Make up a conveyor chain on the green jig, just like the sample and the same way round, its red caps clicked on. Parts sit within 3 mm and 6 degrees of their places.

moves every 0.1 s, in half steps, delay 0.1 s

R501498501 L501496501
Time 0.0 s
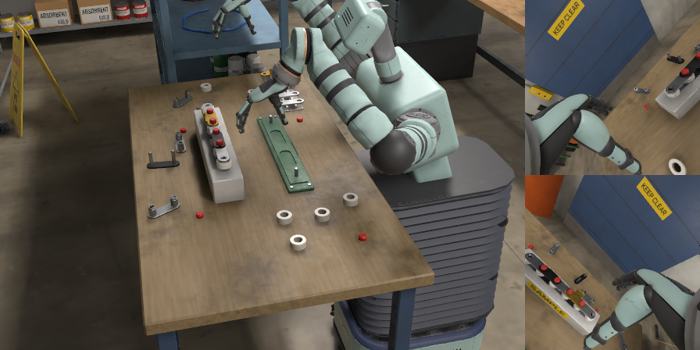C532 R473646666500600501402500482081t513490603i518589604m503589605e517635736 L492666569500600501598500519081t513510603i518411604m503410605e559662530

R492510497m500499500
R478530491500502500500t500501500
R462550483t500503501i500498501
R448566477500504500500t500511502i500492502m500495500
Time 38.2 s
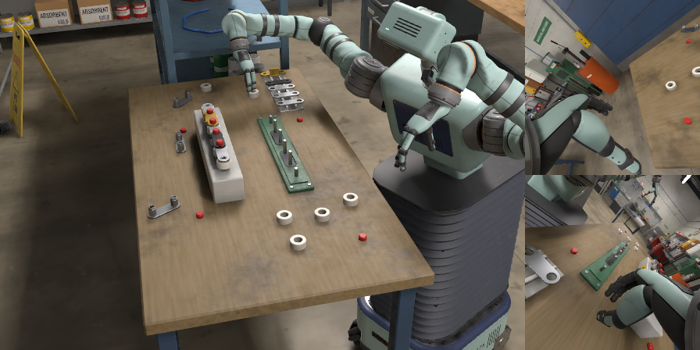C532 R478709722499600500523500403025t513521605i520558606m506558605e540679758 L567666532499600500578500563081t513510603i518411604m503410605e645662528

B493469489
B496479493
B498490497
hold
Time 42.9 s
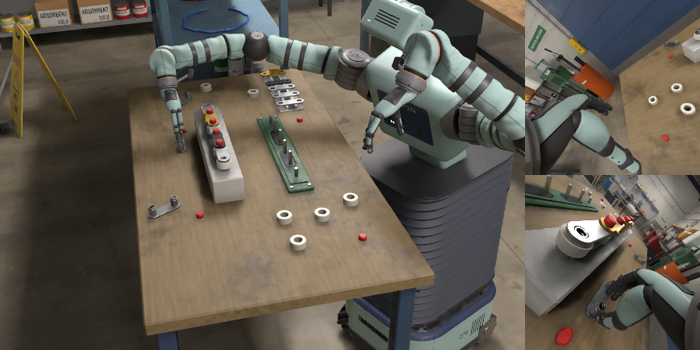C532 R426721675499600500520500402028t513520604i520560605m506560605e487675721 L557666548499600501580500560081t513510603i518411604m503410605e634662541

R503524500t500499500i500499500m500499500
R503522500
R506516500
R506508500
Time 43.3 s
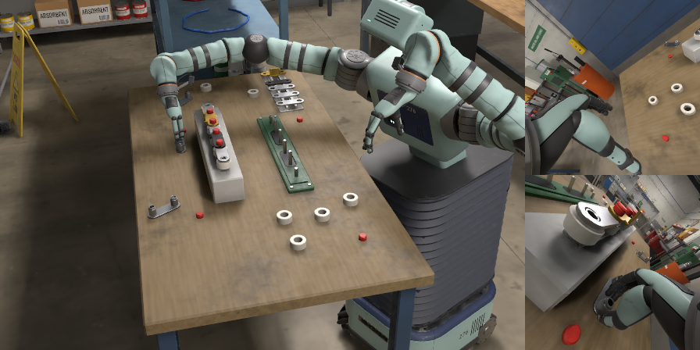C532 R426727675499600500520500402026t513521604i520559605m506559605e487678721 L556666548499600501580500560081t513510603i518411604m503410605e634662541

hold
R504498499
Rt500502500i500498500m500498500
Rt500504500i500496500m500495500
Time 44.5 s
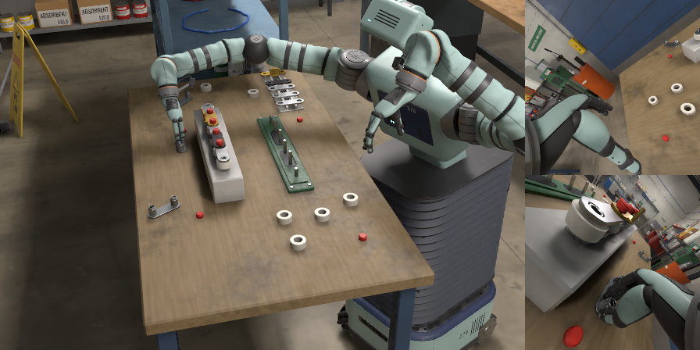C532 R426728675499600500520500402015t513523604i520550605m506552605e487678722 L557666548499600501580500560081t513510603i518411604m503410605e634662541

Rt501510498i499498499m499495499
Rt501513496i499496498m499493498
Rt501512497
R503492500
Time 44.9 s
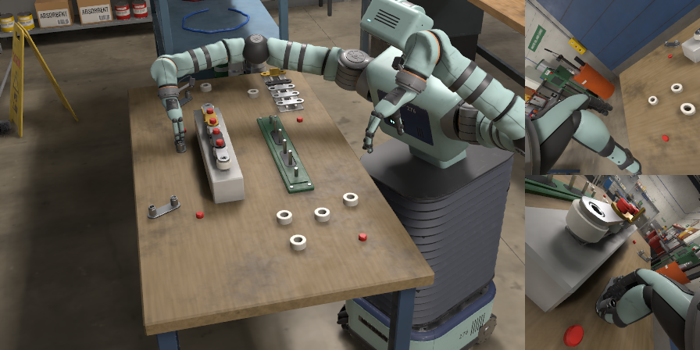C532 R426728675499600500520500402012t513526604i520550605m505550605e487678722 L557666548499600501580500560081t513510603i518411604m503410605e634662541

R503472500
R506446500t500510497
R510418502
R515400505
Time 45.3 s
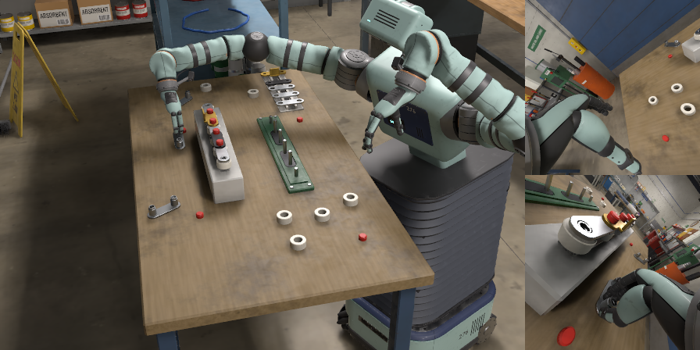C532 R426720675499600500520500402011t513526604i520550605m505551606e487676721 L556666548499600501580500560081t513510603i518411604m503410605e634662541

R524396505t501511497i499495498m500492496
R534398504t501512496i499494498m500491496
R548402507497500500500t501514496i498493498e520454525
R560408512496500498500m500490496
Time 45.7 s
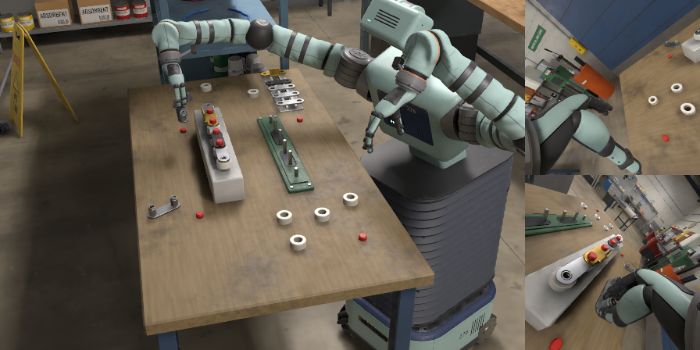C532 R432698676499600500520500402011t513527604i520549605m505551605e490667723 L556666548499600501580500560081t513510603i518411604m503410605e634662541

R575424515496498498500
R586442518494498497500m499490495
R597462521494500497500
R605478521494500497500
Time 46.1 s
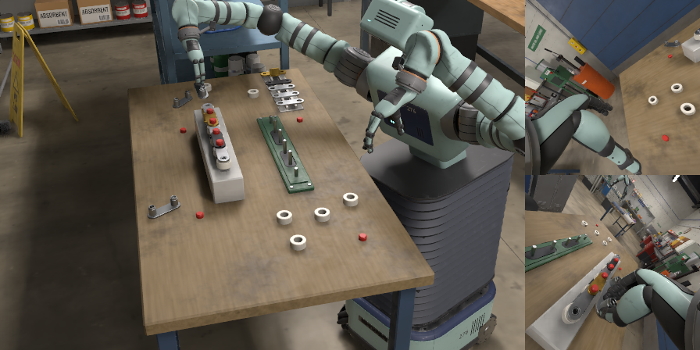C532 R448684680499600497520497402011t513526604i519549605m505551606e498661738 L557666548499600501580500560081t513510603i518411604m503410605e633662541

R608496522494498497500
R608514522494498497500
R601526520494500497500
R594532518493500496500
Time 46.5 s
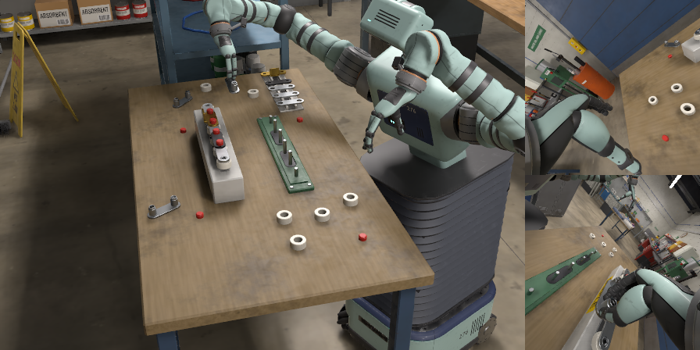C532 R471685685499600493520494402011t513526604i519549605m505550605e510668756 L557666548499600501580500560081t513510603i518411604m503410605e633662541

R584540517
R573546516496498496500e546540540
R560548515e540536531
R549548511497498497500
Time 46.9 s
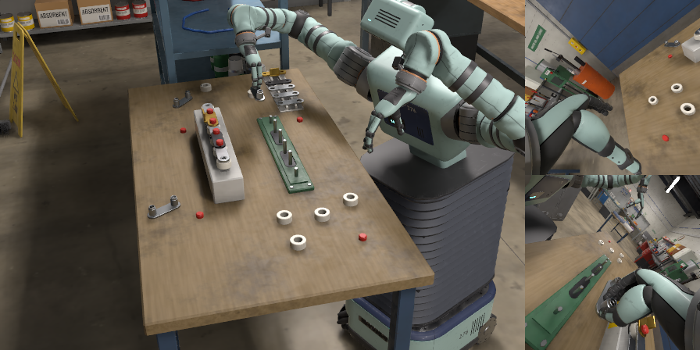C532 R487695689501599490520490403011t513526604i519549605m505550605e521676768 L557666548499600501580500560081t513510603i518411604m503410605e633662541

R538544505
R528538504499500499500
R520534503
R511528503
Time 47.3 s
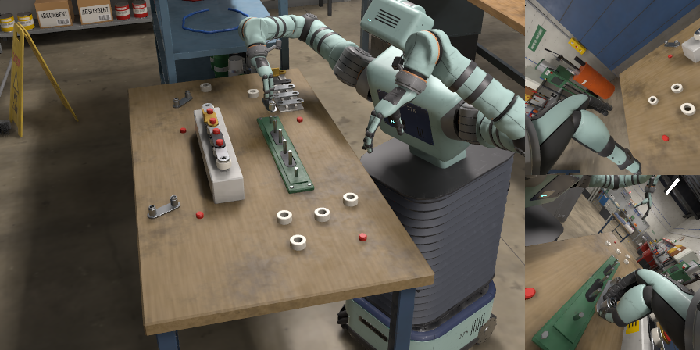C532 R494705690502599489520489403011t513526604i519549605m505550605e529681773 L556666548499600501580500560081t513510603i518411604m503410605e633662541

R507520502
R506512500
R503504500t500514496i500494498m500490495
hold
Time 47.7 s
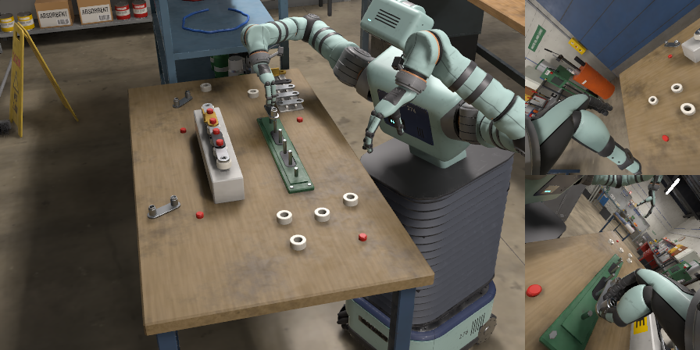C532 R495710690502599489520489403011t513526604i519549605m505550605e531682774 L556666548499600501580500560081t513510603i518411604m503410605e633662541

hold
hold
hold
hold
hold
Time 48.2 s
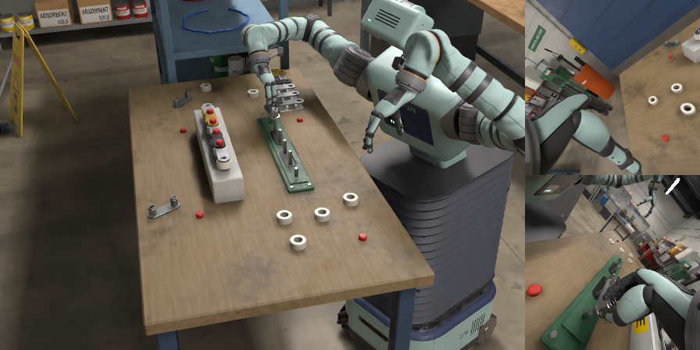C532 R495710690502599489520489403011t512526604i520548605m506550605e531682774 L557666548499600501580500560081t513510603i518411604m503410605e633662541

R500496500
hold
hold
R503496500499500501500
R504496502499502499500
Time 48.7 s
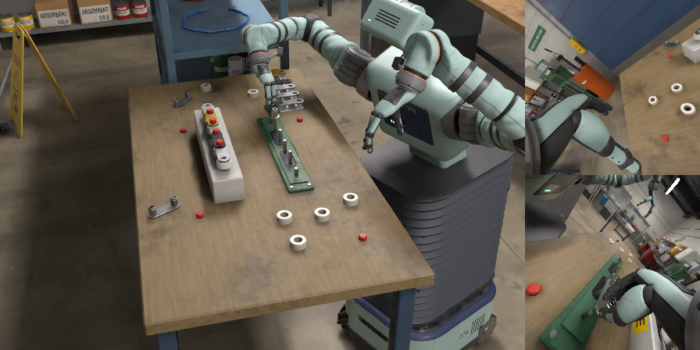C532 R495710690502599489520489403011t512526604i520548605m506550605e531682773 L556666548499600501580500560081t513510603i518411604m503410605e633662541

R506502500502508493500e496502498
R507506499505514487500
R504504499
R504502499
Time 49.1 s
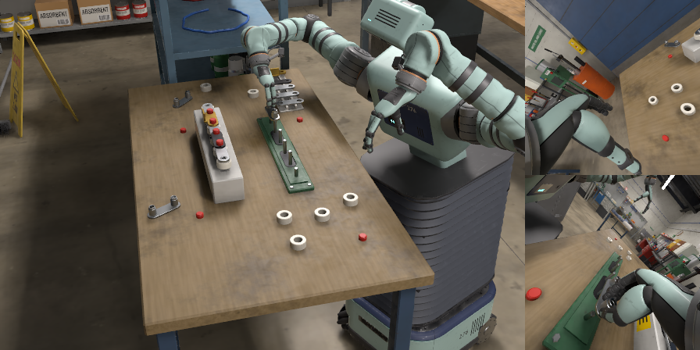C532 R496711690506599490514489402011t512526604i520548605m506550605e531682774 L557666548499600501580500560081t513510603i518411604m503410605e633662541

hold
R504500502
hold
R503498503
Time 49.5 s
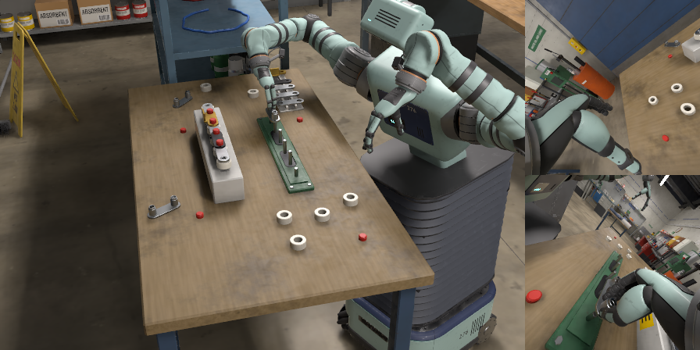C532 R496712690507599491513490401011t512526604i520548605m506550605e532682774 L557666548499600501580500560081t513510603i518411604m503410605e633662541

R501498504
hold
R501498501
R503502500
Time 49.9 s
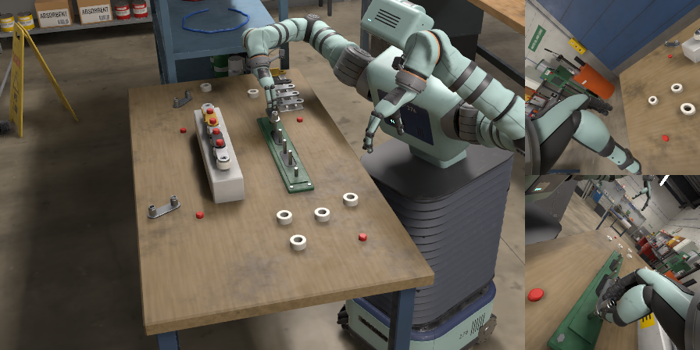C532 R496713691507599491513490401011t512526604i520548605m506550605e532682774 L557666548499600501580500560081t513510603i518411604m503410605e633662541

R503510500
R503514500t501514495i498496498m499489494
R503508500
hold
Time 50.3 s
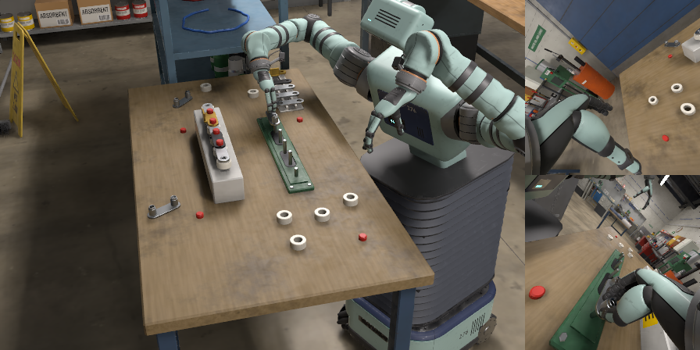C532 R496716691507599491513490401011t512526604i520548605m505550605e532682774 L557666548499600501580500560081t513510603i518411604m503410605e633662541

hold
hold
R501498501
R501500501497500500500
R503500500
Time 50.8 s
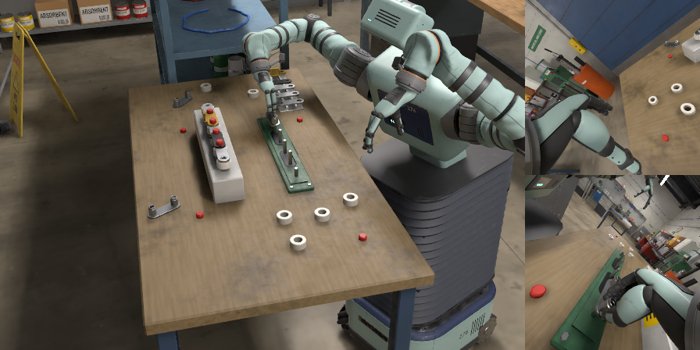C532 R496716691507599491513490401011t512526604i519549605m505550605e532682774 L557666548499600501580500560081t513510603i518411604m503410605e633662541

R503500500497500500500
R503502500
hold
R501500501e494502497
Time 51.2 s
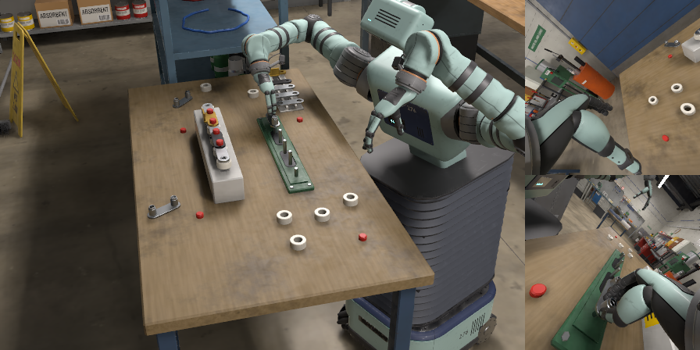C532 R496717691507599489513488402011t512526604i519549605m505550605e533683774 L557666548499600501580500560081t513510603i518411604m503410605e633662541

R503502500e494504497
R503502500e494502497
R503504500e496498498
R503506500e496498498
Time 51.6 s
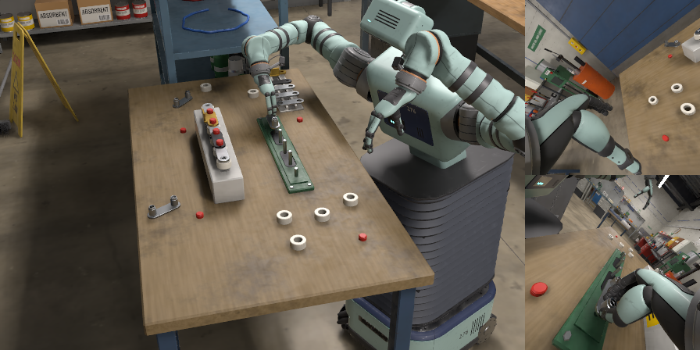C532 R496719691508599489513488402011t513526604i519549605m505550605e533684774 L556666548499600501580500560081t513510603i518411604m503410605e633662541

R503508500e494498497
R503508500e494500497
R503506500e496500498
R503506500e496500498
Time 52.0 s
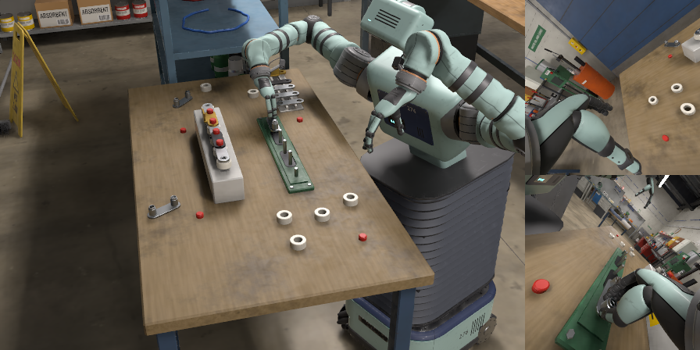C532 R496721691508599489513488402011t513526604i519549605m505550605e533684774 L557666548499600501580500560081t513510603i518411604m503410605e633662541

R503508500
R503506500
hold
hold
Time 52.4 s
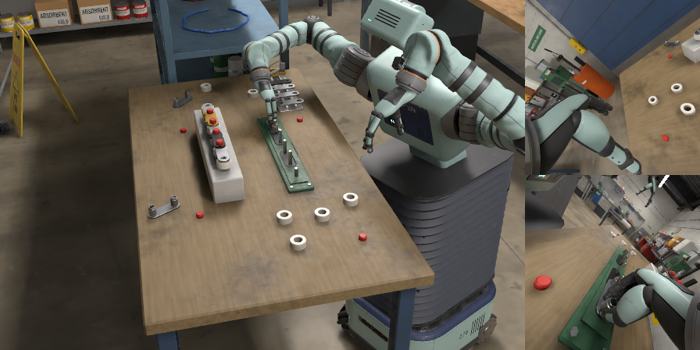C532 R496723691507599489513488402011t513526604i519548605m505550605e533684774 L557666548499600501580500560081t513510603i518411604m503410605e633662541

Rt500508498i500498499m500494497
Rt500501500i500499500m500499500
Rt500499500i500501500m500501500
R501498501t500499500i500502500m500501500
Rt500498500i500502500m500502500
Rt500498500i500503500m500503500
Rt500492500i500509501m500510500
Rm500508500
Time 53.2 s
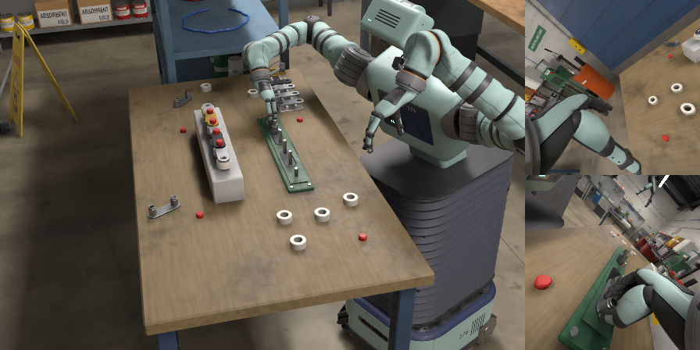C532 R496723691507599489513488402018t512523604i519552605m505554605e533684774 L557666548499600501580500560081t513510603i518411604m503410605e633662541

Rt500495500i500507500
Rt500499500
hold
hold
hold
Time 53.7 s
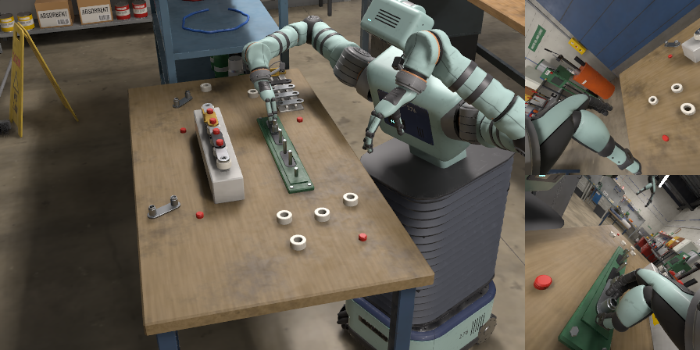C532 R496723691507599489513488402031t512517604i520561605m505561605e533684774 L557666548499600501580500560081t513510603i518411604m503410605e633662541

R503496500
R503484500
R501460501
R488448511501502501500i500501500
R465454530503510503500e496498498
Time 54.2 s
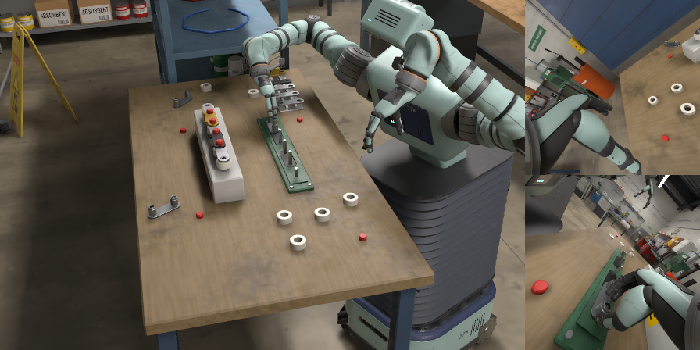C532 R496718691507599489513488402031t512517604i520561605m505561605e533684774 L557666548499600501580500560081t513510603i518411604m503410605e633662541

R443468551503516503500m500501500e500498500
R427480563504520502500e496494498
R422488568504522502500e490490495
R422492568504524502500e486488494
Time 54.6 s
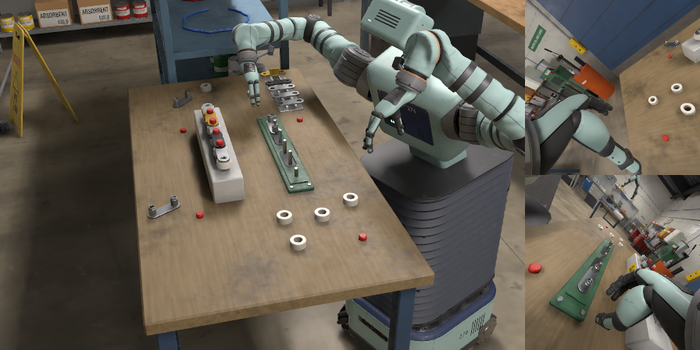C532 R482712702505599490501490400032t512517604i520561605m505562605e533683774 L557666548499600501580500560081t513510603i518411604m503410605e633662541

R422496568506524503500t500499500e486488494
R420498570507524504500e479482489
R419498568506524503500i500501500m500501500e469482485
R417498570506524503500e464484482
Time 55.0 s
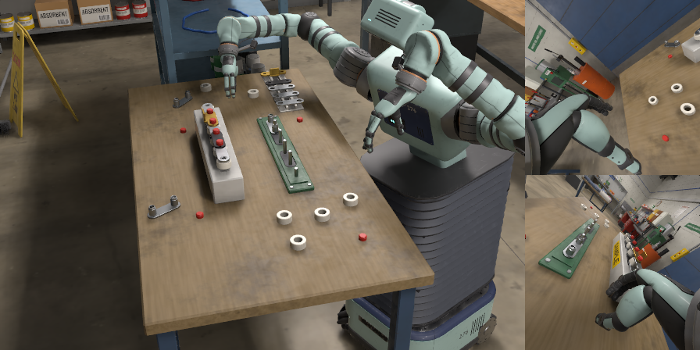C532 R464712717502600492483493402033t512517604i520562605m505562605e530680773 L557666548499600501580500560081t513510603i518411604m503410605e633662541

R419502571507524502500e460480478
R423504570508524503500e461482476
R426506567508524503500
R426506564506522503500
